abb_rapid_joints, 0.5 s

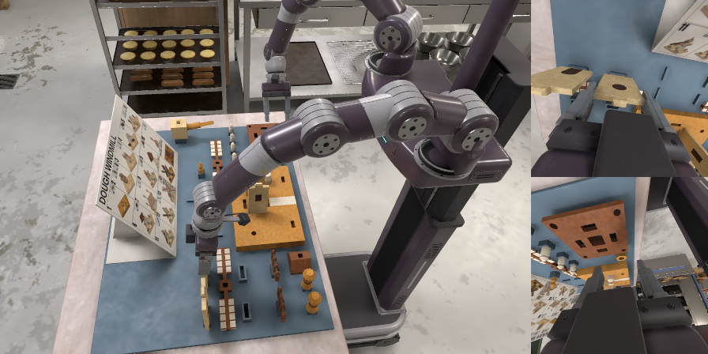R joints 42 49 51 63 36 49 16, 347 -314 1011, 0 59 -81, -100 0 0, 61. L joints 5 73 11 50 2 37 -6, 618 226 1034, 13 -1 -99, 0 -100 1, 79. Torso joints 976. Base. Camera 572 759 1914, -12 -66 -74, -99 13 5
T_ROB_R: MoveAbsJ [41.9,49.0,50.8,63.4,35.7,48.5,16.4], vmax, fine, tool0;
T_ROB_R: g_MoveTo 60.9;
T_ROB_L: MoveAbsJ [4.5,73.4,11.3,50.5,2.4,37.4,-6.4], vmax, fine, tool0;
T_ROB_L: g_MoveTo 79.5;
Set_torso [976.0];
Set_base [0.0,0.0,0.0];

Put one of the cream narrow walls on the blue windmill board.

T_ROB_L: MoveAbsJ [4.5,71.3,11.9,52.2,2.3,37.4,-6.4], vmax, fine, tool0;
T_ROB_L: g_MoveTo 94.0;
Set_base [-0.1,0.0,0.0];
